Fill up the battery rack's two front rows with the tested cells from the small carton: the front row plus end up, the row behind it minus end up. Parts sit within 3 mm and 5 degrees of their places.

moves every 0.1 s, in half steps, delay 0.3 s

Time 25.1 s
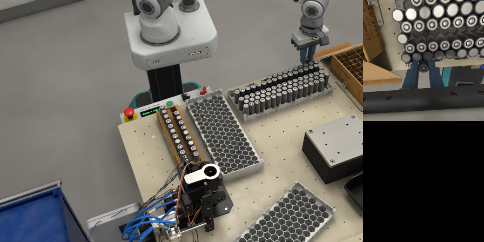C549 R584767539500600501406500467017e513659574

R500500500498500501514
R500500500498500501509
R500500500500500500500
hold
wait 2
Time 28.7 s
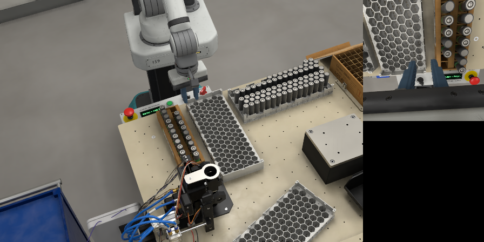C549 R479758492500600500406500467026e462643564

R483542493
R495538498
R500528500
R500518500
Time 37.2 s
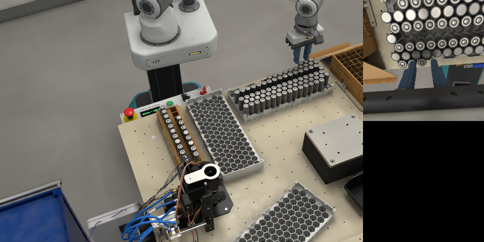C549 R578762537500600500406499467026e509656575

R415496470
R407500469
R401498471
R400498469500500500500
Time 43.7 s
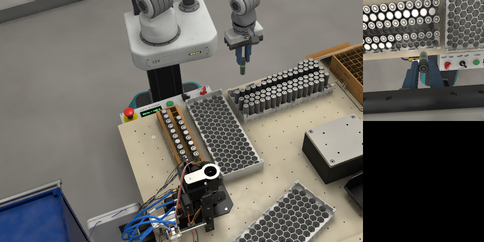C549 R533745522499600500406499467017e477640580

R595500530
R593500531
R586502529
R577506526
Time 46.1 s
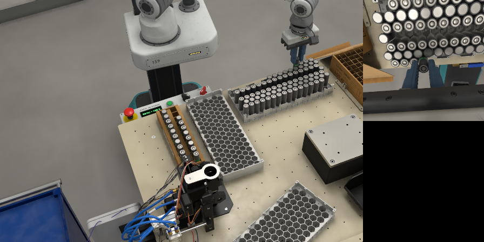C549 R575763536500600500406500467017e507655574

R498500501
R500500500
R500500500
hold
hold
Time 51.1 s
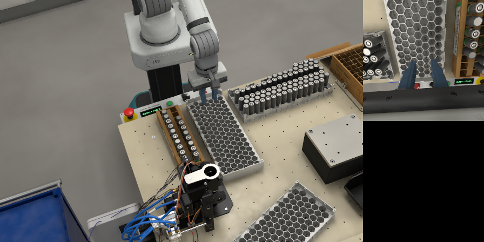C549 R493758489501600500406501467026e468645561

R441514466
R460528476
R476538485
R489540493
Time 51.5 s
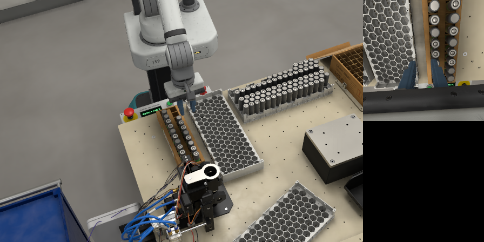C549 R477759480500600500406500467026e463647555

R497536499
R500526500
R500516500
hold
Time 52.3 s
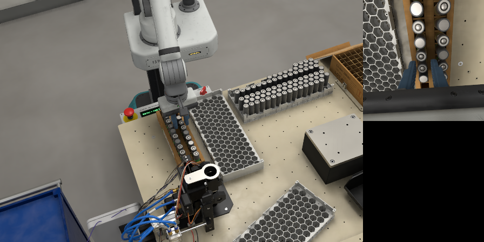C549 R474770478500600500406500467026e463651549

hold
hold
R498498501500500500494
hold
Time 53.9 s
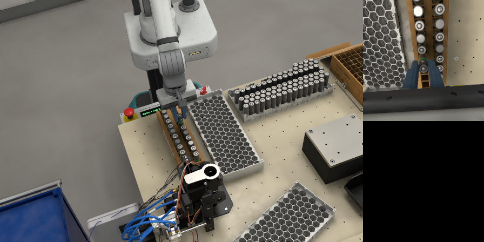C549 R474757478500600500406500467017e461646556

R556472533
R573488544
R583498549
R588502552
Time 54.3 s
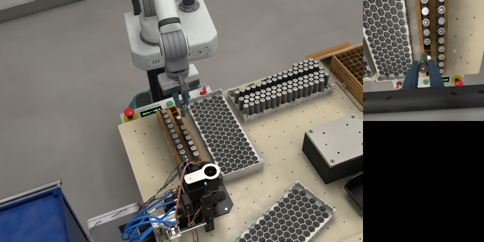C549 R480746482500600500406500467017e463643563

R591500553
R591498553
R589498554
R588500552
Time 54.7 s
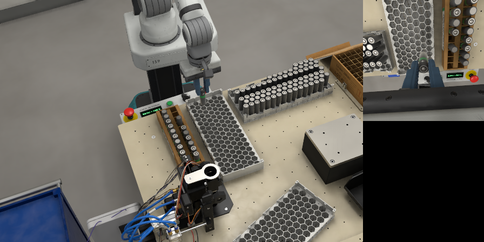C549 R498746492499600500406499467017e468642569

R588500552
R589500554
R589500554
R588500552
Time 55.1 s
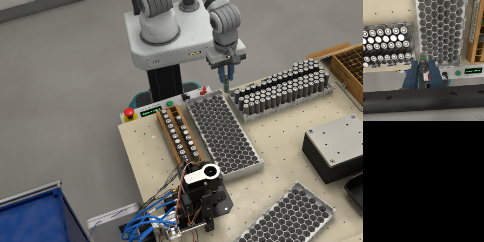C549 R517745504499600500406499467017e474641573

R587500550
R587498550
R587496550
R589496549
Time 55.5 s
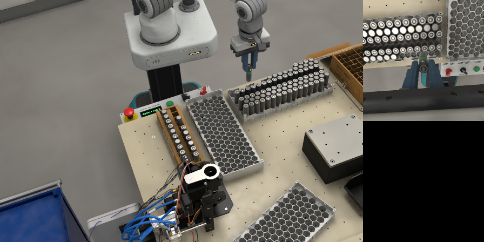C549 R534746514499600500406499467017e480642575

R587498548
R577504545
R564512537
R548530528
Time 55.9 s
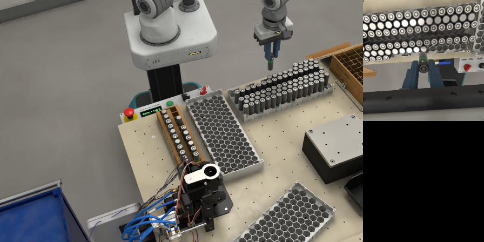C549 R555745526500600500406499467017e491645577

R533544520
R516554509
R505558502
R500550500
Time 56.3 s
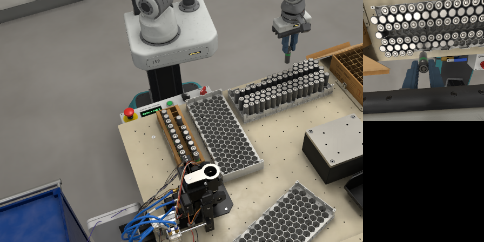C549 R568750534500600500406500467017e498649577

R500540500
R500526500
R500516500
hold
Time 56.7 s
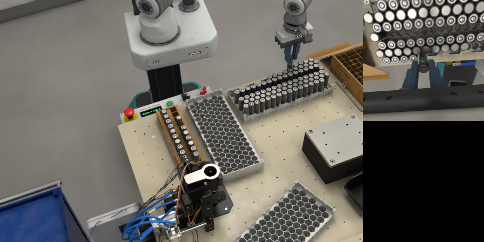C549 R569761534500600500406500467017e503652574

R500500500
hold
hold
R502500499
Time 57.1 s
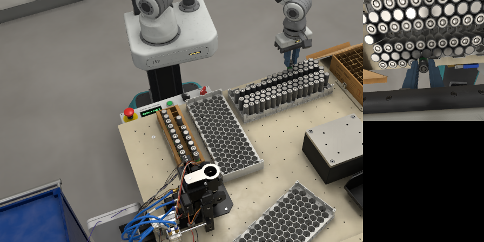C549 R569764534500600500406500467017e504653574

R502502499
R502504499
R500504500
R500506500
R500508500
R500508500
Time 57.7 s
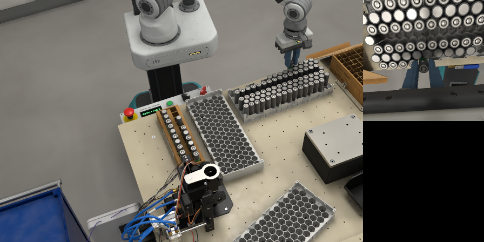C549 R570765534500600500406500467017e504653574

R500508500
hold
hold
hold
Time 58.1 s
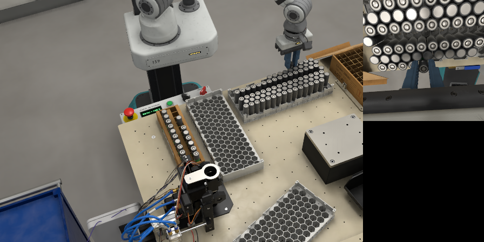C549 R570766534500600500406500467017e505654573

R500500500500500500514
R500500500500500500509
hold
hold
hold
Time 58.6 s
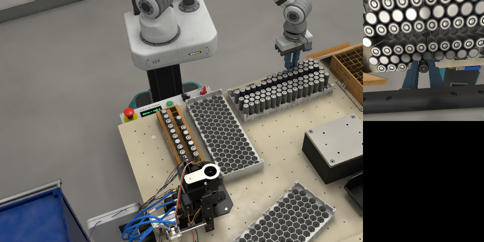C549 R570767534500600500406500467019e505654573

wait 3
R500492500
R499484498
R494470496
R487462492
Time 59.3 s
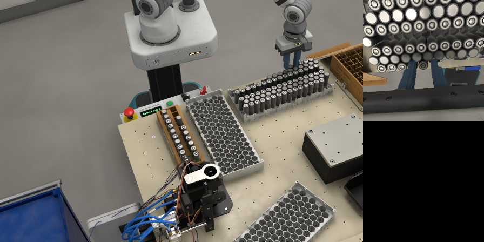C549 R570767534500600500406500467026e505654573

R467464484
R446476472
R428486464
R416496460
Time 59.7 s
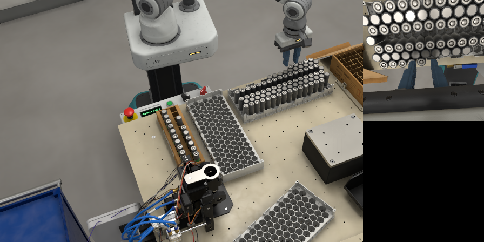C549 R568760533500600500406500467026e500651574

R411500457
R409502453
R409500451
R407500452
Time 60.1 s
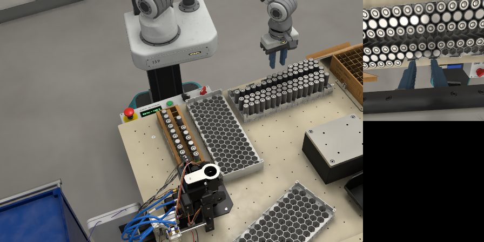C549 R552758525500600500406500467026e491646573

R408500454
R408500456
R408502456
R406500455
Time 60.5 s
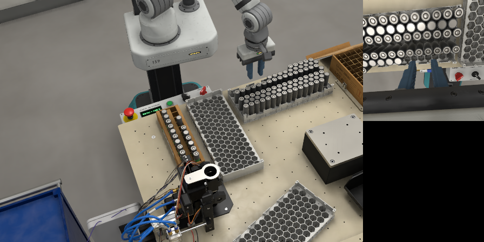C549 R532758514500600500406501467026e481644570

R406498457
R406498457
R408498456
R408496454
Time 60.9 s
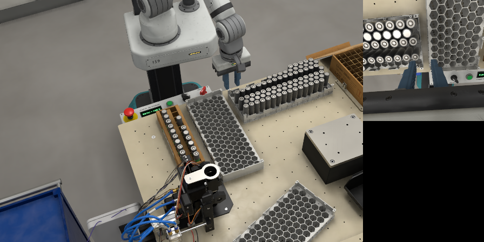C549 R512758505501600500406501467026e473643568

R408498454
R407502452
R411502453
R414500454
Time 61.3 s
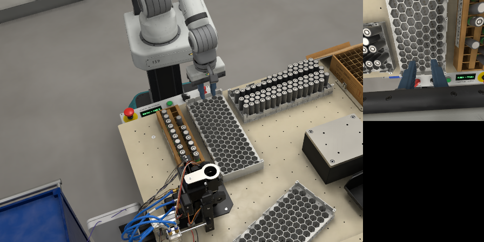C549 R492758495501600500406501467026e466643564

R424506459
R432514464
R451528475
R469538485
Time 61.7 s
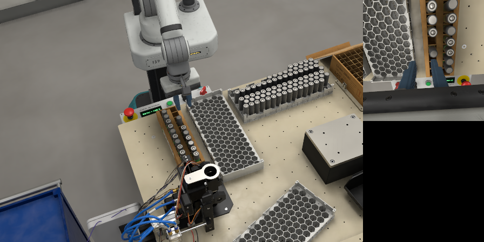C549 R475758486501600500406501467026e461644560

R487540494
R497536499
R503526501
R503516501
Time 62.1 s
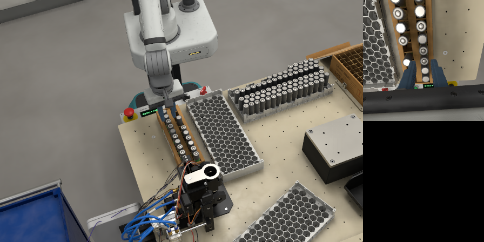C549 R464765480500600500406500467026e458648552

R503508501
R501502502
hold
R500498500500500500486
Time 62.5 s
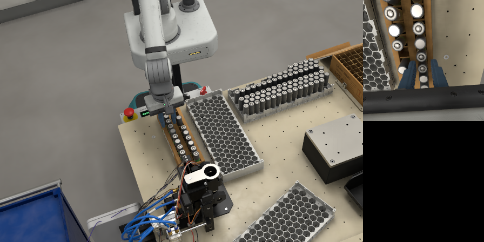C549 R464770480500600500406500467026e458650550

hold
R500500500
hold
hold
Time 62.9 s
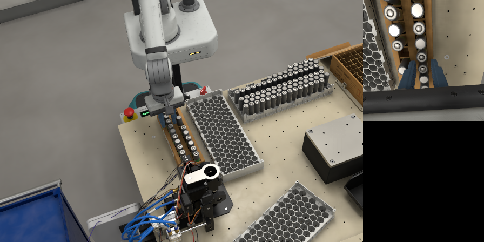C549 R464770480500600500406500467024e458650550

hold
R498500501500500500495
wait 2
R500492500
R500482500
R500464500
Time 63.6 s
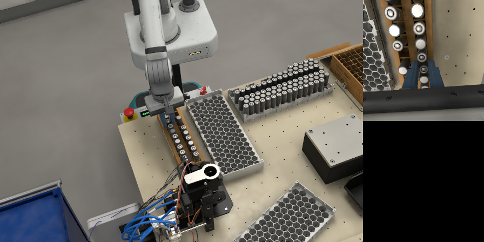C549 R464770480500600500406500467017e458650550

R500450500
R500436500
R500428500
R508434506
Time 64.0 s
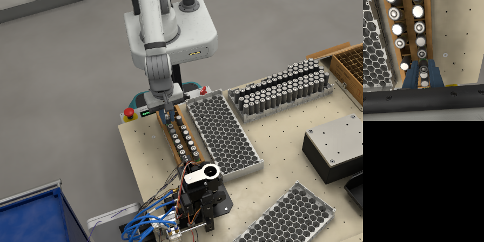C549 R464763480500600500406500467017e458647554

R519444512
R541458521
R560472532
R578486541
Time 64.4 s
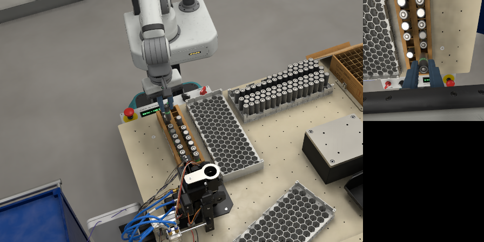C549 R466749481500600500406500467017e458643562

R588494545
R594498550
R596498549
R595500547
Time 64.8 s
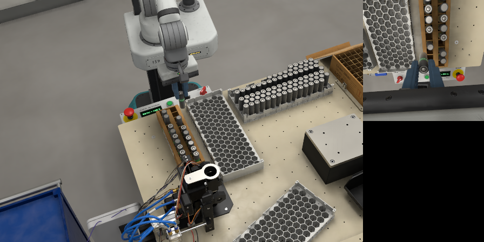C549 R482745490499600500406499467017e462641568

R595502547
R594500550
R594498550
R594498550
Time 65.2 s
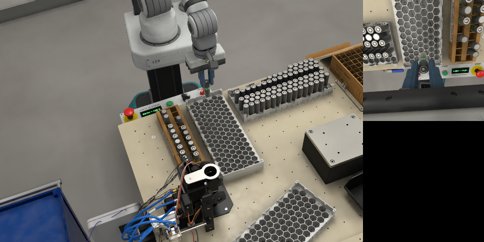C549 R502745500499600500406499467017e468640573

R593498548
R595498547
R595498547
R596498549
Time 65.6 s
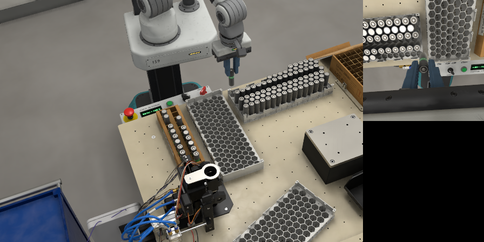C549 R522745511499600500406499467017e474640576

R594496550
R589500547
R583504543
R575508537
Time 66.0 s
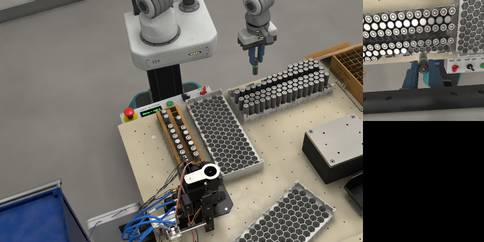C549 R540745520499600500406499467017e480641577

R567512534
R554526528
R541538520
R522546509
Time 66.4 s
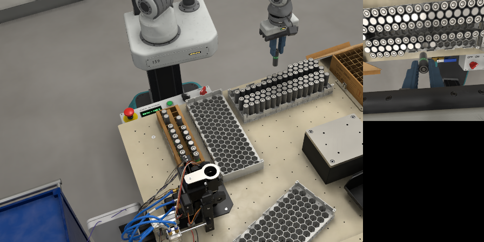C549 R559746530500600500406500467017e491645578

R507548502
R501544497
R501538497
R501530497
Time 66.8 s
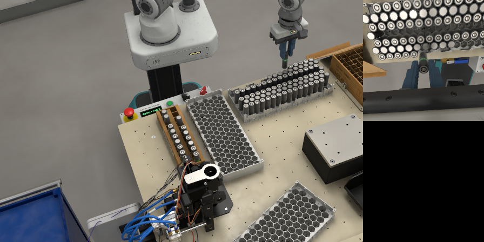C549 R565754533500600500406500467017e497648576

R502524499
R502516499
R502510499
hold
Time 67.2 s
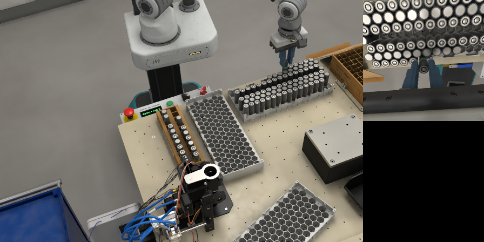C549 R565763532500600500406500467017e501651574

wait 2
R500500500
hold
R500502500
R500506500
R500508500
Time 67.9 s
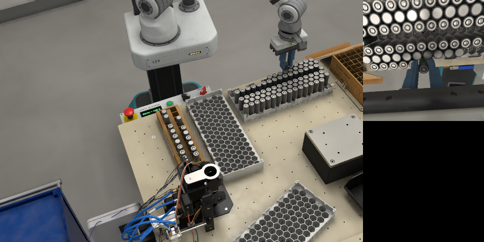C549 R565764532500600500406500467017e501652573

R499510498
R499508498
R500506500
hold
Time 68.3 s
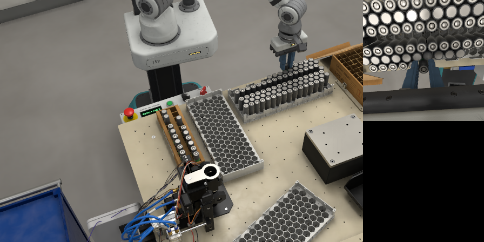C549 R565766532500600500406500467017e502652573

hold
hold
R500500500500500500514
R500500500500500500509
hold
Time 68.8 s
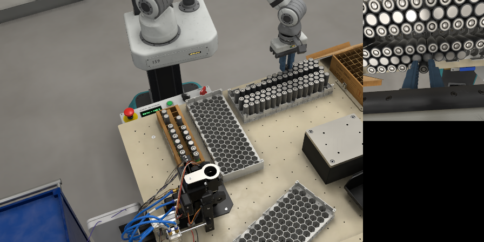C549 R565767532500600500406500467017e503653572

hold
hold
hold
hold
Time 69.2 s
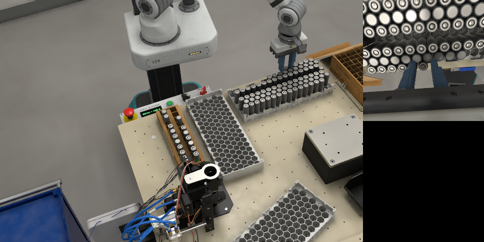C549 R565767532500600500406500467026e503653572

hold
R500492500
R500482500
R495470498
R487464492
R471466478
R452476466
R434488456
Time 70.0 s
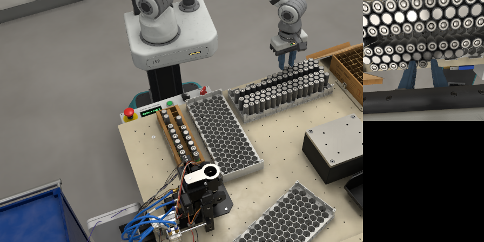C549 R565762531500600500406500467026e500651574

R423496451
R416500449
R415500445
R412500442
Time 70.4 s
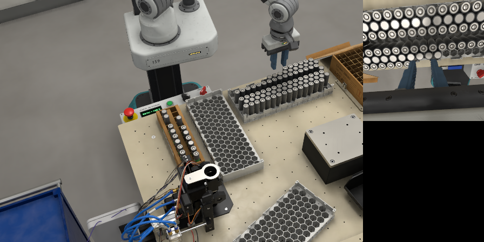C549 R555758525500600500406500467026e494648572

R410500438
R411498440
R414498443
R415500445
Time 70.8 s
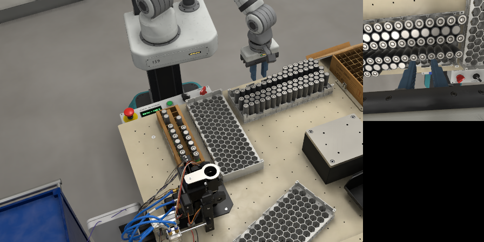C549 R535758511500600500406501467026e483646568

R415502445
R415502445
R413500446
R415500445
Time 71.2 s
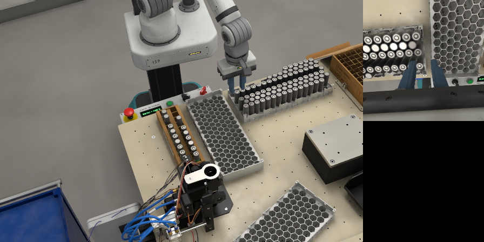C549 R518758500500600500406501467026e478645564

R418500446
R423500451
R425500456
R432504458
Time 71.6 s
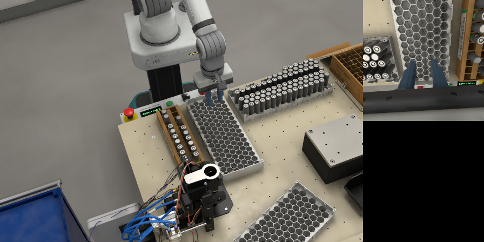C549 R498758487500600501406501467026e470647558

R441508464
R454520472
R465530478
R481534488
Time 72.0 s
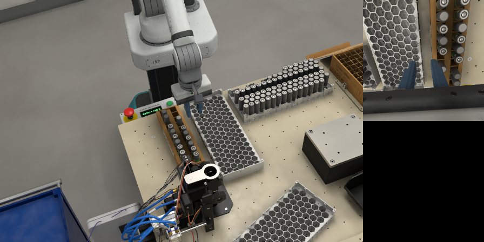C549 R482759477500600500406501467026e464649552

R492534496
R500528500
R499524498
R499516498
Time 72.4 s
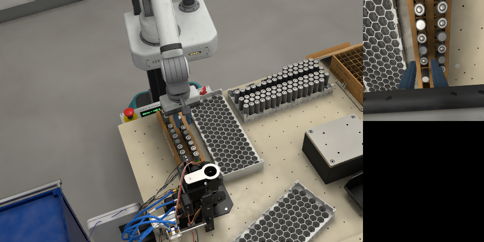C549 R476764473500600500406500467026e463652548

R500508500
hold
hold
R500500500500500500486
